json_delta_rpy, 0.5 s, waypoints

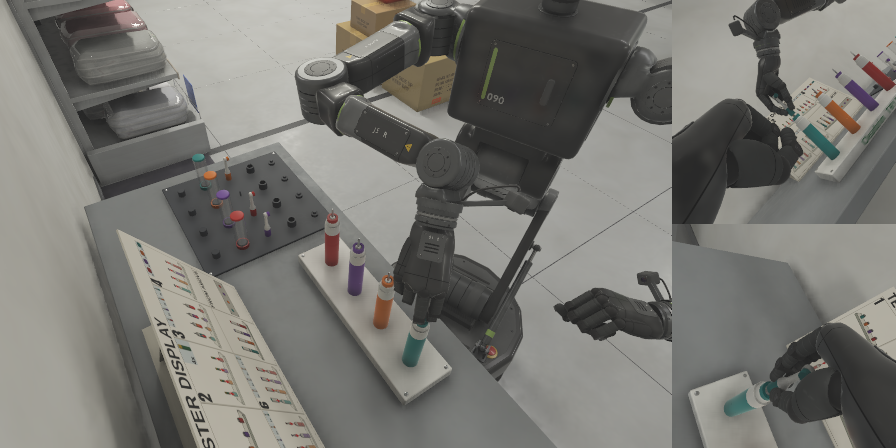R 535 65 182, 4 3 -100, 94 33 5, 4, tips 15 38 124, 23 56 125, 6 58 124, -10 43 56, -22 42 51. L 387 250 117, 55 -57 -61, -25 58 -77, 0, tips 35 -65 102, 21 -42 64, 6 -40 64, -10 -38 59, -22 -37 55. Base. Camera 916 160 741, -57 -40 -72, -59 80 2

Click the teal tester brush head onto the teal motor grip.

{"right": {"position": {"x": -1.5, "y": 1.2, "z": -9.7}, "rotation": {"roll": -0.1, "pitch": 0.4, "yaw": 0.0}, "grip": 0.00, "thumb": {"thumb_x": 5.0, "thumb_y": 26.0, "thumb_z": -11.0}, "index": {"index_x": -2.4, "index_y": -14.7, "index_z": -5.9}, "middle": {"middle_x": -0.6, "middle_y": -11.9, "middle_z": -6.0}, "ring": {"ring_x": -0.1, "ring_y": 0.3, "ring_z": -0.1}, "little": {"little_x": 0.8, "little_y": -0.9, "little_z": 0.5}}, "left": {"position": {"x": 0.1, "y": 0.0, "z": 0.1}, "rotation": {"roll": 0.1, "pitch": 0.0, "yaw": 0.0}, "thumb": {"thumb_x": 0.0, "thumb_y": 0.2, "thumb_z": -0.8}, "middle": {"middle_x": 0.0, "middle_y": 0.0, "middle_z": -0.1}, "ring": {"ring_x": 0.0, "ring_y": 0.0, "ring_z": -0.1}, "little": {"little_x": 0.4, "little_y": 0.3, "little_z": 0.0}}, "base": {"forward": -0.1, "left": 0.0, "turn_left": 0.0}}
